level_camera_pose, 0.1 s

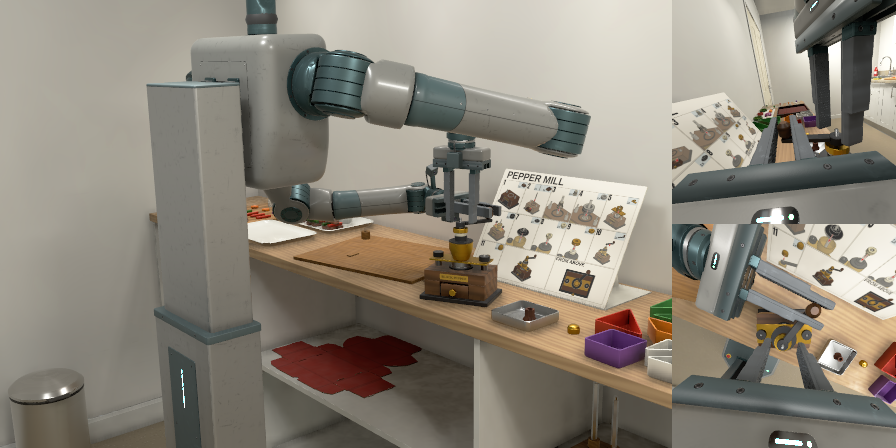R 284 408 1844, 0 100 0, 80 0 -59, 48. L 362 404 1871, 60 0 -80, -80 0 -60, 22. Base. Camera 607, -1 22 98, 100 3 0
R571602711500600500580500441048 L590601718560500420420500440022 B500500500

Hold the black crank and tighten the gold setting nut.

R571605711500600500578500438048 L590601718560500420420500440009
